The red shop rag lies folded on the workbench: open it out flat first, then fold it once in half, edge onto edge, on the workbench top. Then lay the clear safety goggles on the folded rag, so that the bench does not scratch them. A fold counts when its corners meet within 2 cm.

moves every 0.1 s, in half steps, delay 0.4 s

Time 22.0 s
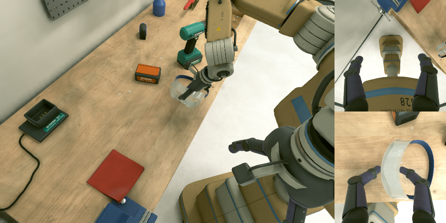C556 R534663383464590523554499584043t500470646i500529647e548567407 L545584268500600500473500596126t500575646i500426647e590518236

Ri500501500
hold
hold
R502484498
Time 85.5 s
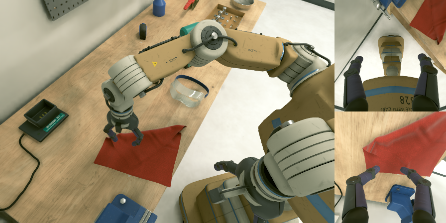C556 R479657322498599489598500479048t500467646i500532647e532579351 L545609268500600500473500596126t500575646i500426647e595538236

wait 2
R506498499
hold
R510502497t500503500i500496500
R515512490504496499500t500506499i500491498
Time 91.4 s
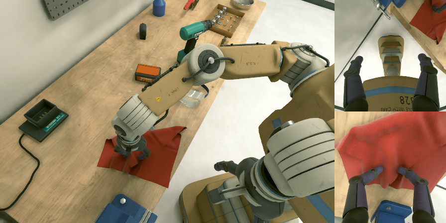C556 R486674316500600500599500488035t500474646i500525646e532588343 L545609268500600500473500596126t500575646i500426647e595539236

R504498501t500508498
Rt500504499i500495499
Rt500501501i500500501
hold
Rt500499501i500502501
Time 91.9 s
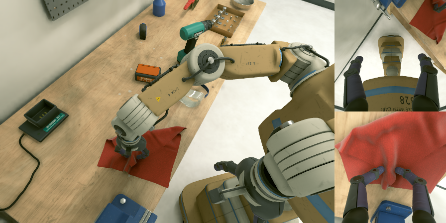C556 R486675317500600500599500488020t500480644i500516644e532588343 L545609268500600500473500596126t500575646i500426647e595539236

Rt500500501i500502501
Rt500499501
R506500499i500502501
hold
Rt500497501i500503501
Rt500494501i500507501
R506498501t500491501i500510501
Rt500491501i500510501
Rt500492500i500508500
Rt500494500i500506500
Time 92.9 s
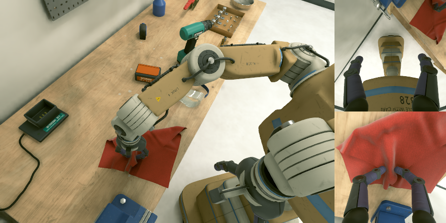C556 R486674317500600500599500488019t500482645i500517646e532588343 L545609268500600500473500596126t500575646i500426647e595538236

hold
Rt500494501i500507501
hold
R504500499t500492501i500509501
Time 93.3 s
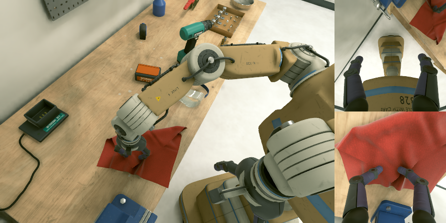C556 R486674317500600500599500488036t500473646i500526646e532588343 L545609268500600500473500596126t500575646i500426647e595539236

Rt500493500i500509501
R506500499
hold
Ri500504501
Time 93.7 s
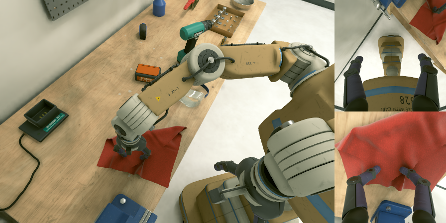C556 R486674317500600500599500488045t500468646i500530646e532588343 L545609268500600500473500596126t500575646i500426647e595538236

Rt500504500i500495500
Rt500509499i500489498
Rt500510498i500486497
Rt500508499
Ri500495500
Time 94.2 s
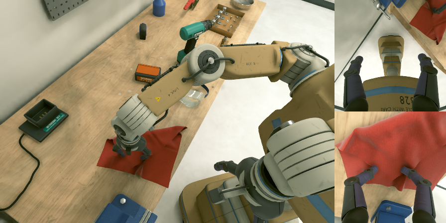C556 R486674317500600500599500488053t500463646i500532646e532588343 L545609268500600500473500596126t500575646i500426647e595538236

Ri500500501
Rt500501501
Ri500501501
Ri500501501
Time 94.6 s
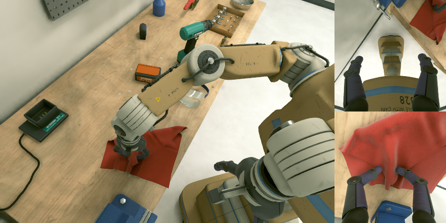C556 R486675317500600500599500488029t500473644i500519644e532588343 L545609268500600500473500596126t500575646i500426647e595539236

R502498502t500498500i500504501
R496498503t500497500i500506501
R496498501t500486501i500517501
R498498498t500495501i500508501
R500498500t500485501i500519501
R500498500t500492500i500512500
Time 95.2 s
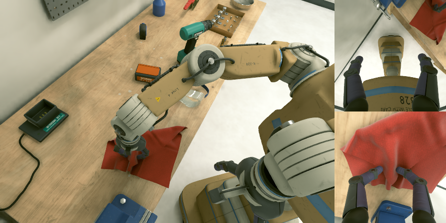C556 R485674317500600500599500488031t500474645i500522646e532588343 L545609268500600500473500596126t500575646i500426647e595538236

R500500500t500482499i500521499
R500500500t500495500i500514500
R500498502t500493500i500519499
R500498502i500515499
